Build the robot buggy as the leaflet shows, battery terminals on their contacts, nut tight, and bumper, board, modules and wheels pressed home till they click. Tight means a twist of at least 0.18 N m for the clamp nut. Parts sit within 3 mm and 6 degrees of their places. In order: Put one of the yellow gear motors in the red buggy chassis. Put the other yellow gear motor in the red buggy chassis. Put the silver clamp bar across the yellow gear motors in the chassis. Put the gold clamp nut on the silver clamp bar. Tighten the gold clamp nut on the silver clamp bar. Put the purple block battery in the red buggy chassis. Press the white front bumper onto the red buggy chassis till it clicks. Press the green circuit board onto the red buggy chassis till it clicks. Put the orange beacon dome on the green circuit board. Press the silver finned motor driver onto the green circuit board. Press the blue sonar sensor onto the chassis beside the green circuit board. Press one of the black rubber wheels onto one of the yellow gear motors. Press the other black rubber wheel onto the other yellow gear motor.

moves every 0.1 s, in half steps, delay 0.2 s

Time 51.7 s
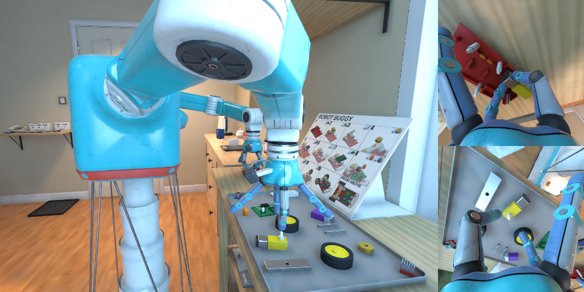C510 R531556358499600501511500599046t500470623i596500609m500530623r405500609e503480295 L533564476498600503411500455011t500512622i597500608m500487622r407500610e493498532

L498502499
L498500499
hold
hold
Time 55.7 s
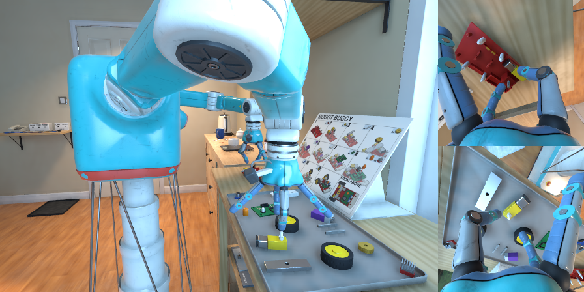C510 R531556358499600501511500599046t500470623i596500609m500530623r405500609e503480295 L533554476498600503411500455033t500523623i597500608m500477623r402500607e493493534

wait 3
R498500499 L497494496497496501500
R498504499500502500500 L496488494497492501500
R500508500 L498482490495486502500
R500510500500502500500 L497478488492482503500
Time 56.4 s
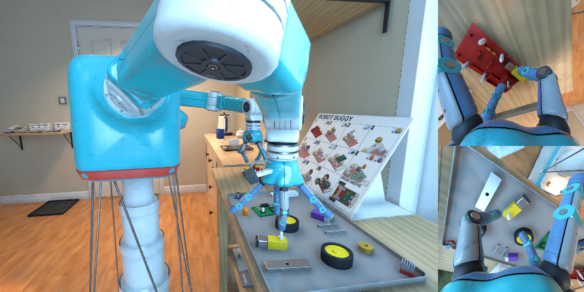C510 R531557358499600500511500599046t500470623i596500609m500530623r405500609e503481295 L533553475498600502412499452033t500523623i597500608m500477623r402500607e493493534

R500514500 L496476485492478503500
R500516500500502500500 L493474483492474503500
R498516499500504500500 L493474483491474505500
R497516501 L494474484491474505500
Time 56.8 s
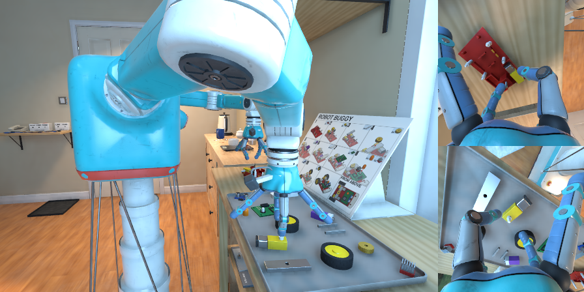C510 R532560358499600500513500599046t500470623i596500609m500530623r405500609e504483296 L532549472496600496421494439033t500523623i597500608m500477623r402500607e493492534

R497516501 L496474485491474505500
R498516499 L496472485491474505500
R499516497 L494472484492474503500
R500516500 L494472484490476502500
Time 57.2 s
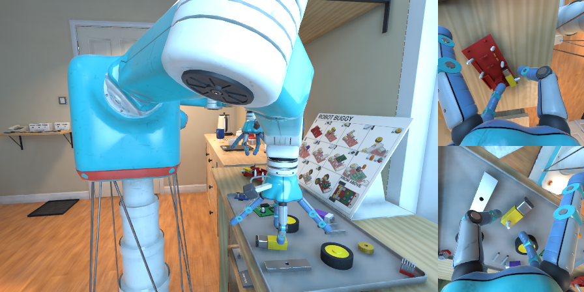C510 R532565358499600500514500599046t500470623i596500609m500530623r405500609e504486296 L532543468494599488435486425033t500523623i597500608m500477623r402500607e493491534

R500514500 L496476485492478503500
R500510500 L497482488494482504500
R498506499 L496484489495488502500
R497502501 L498488495497492501500
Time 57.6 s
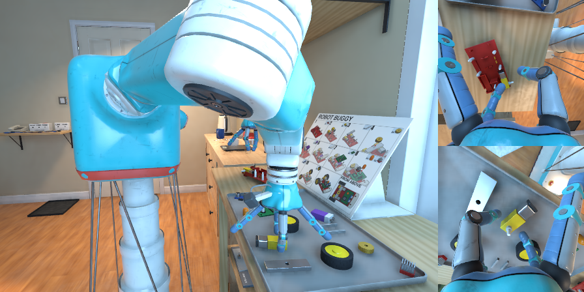C510 R532569358499600500514500599046t500470623i596500609m500530623r405500609e505488296 L531539465494598481449480416033t500523623i597500608m500477623r402500607e493491535

R497500501
hold
hold
L498496499
